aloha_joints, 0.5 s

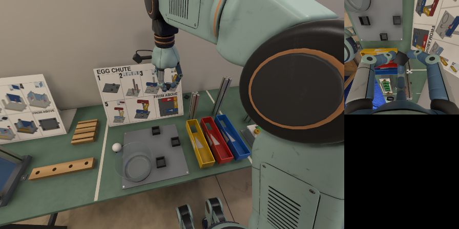R joints -17 12 69 -4 88 47, 477 128 277, 1 -1 -100, 86 -51 2, 29, tips 0 -22 146, 20 10 146, -21 10 146. Torso joints 145. Base. Head -12 48. Camera 61 194 574, 65 -14 -74, -21 -98 0
[-0.293, 0.205, 1.205, -0.069, 1.529, 0.826, 0.21, 0.000, -0.022, 0.146, 0.020, 0.010, 0.146, -0.021, 0.010, 0.146, 0.145, 0.000, 0.000, 0.000, -0.208, 0.838]

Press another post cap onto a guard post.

[-0.491, 0.157, 1.340, -0.117, 1.451, 0.742, 0.10, 0.000, -0.015, 0.143, 0.006, 0.004, 0.140, -0.006, 0.004, 0.140, 0.145, 0.000, 0.000, 0.000, -0.205, 0.838]
